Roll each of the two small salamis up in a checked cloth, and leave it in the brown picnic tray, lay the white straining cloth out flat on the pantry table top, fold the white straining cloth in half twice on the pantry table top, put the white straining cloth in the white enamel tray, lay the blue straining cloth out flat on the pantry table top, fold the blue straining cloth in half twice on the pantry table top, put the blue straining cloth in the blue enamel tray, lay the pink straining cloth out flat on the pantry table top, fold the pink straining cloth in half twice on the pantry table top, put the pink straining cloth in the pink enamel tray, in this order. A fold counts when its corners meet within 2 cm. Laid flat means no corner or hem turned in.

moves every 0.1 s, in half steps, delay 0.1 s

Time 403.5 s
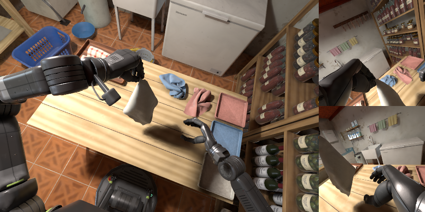C567 R543660290422557528526488596048t515515624i521579625m504578625r487579622l473580609e602628181 L495605319537592514444534424000t514460625i517448626m504452626r487453622l473451609e394608295

hold
hold
hold
R497498503502498504500 L497496497500506500500
R495500509500498508500 L497496497500512500500
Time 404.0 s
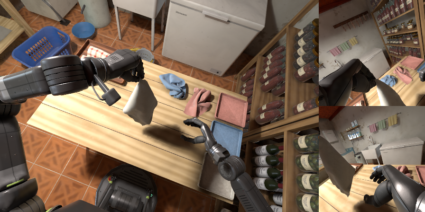C567 R543660290422556528526488596048t515515624i521579625m504578625r487579622l473580609e602628181 L495605319537592514444534424000t514460625i517448626m504452626r487453622l473451609e394608295

R494504516500498511500 L496496499500518500500
R494504519501498514500 L494498497500522500500
R492504520501498514500 L494496497500522500500
R491504519501498517500 L496494496500522500500
R491502519501498517500 L496496496500524500500
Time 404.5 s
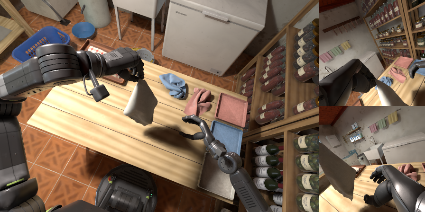C567 R542661295416547526525491596048t515515624i521579625m504578625r487579622l473580609e602633185 L495604318538592507432533435000t514460625i517448626m504452626r487453622l473451609e393611296

R492504517502498515500 L496496496501524499500
R494502519501498514500 L497496497501522499500
R492504517501498514500 L497496497500522500500
R492504517501500514500 L496494496500524500500
R492504517501500517500 L496496496500524500500
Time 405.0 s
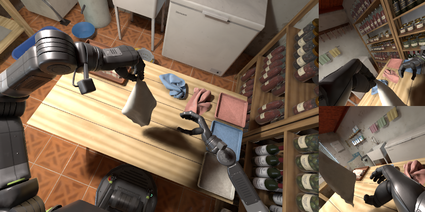C567 R540661300410535524524494597048t515515624i521579625m504578625r487579622l473580609e601641190 L494604318539592499420533450000t514460625i517448626m504452626r487453622l473451609e393614297

R491502519501498517500 L496496496500524500500
R491504519502498515500e489544517 L498496496500522500500
R491504519502498515500e488544519 L498496496500522500500
R494504519499498516500e487544518 L498496496500524500500
R492502520499498516500 L496496496500524500500
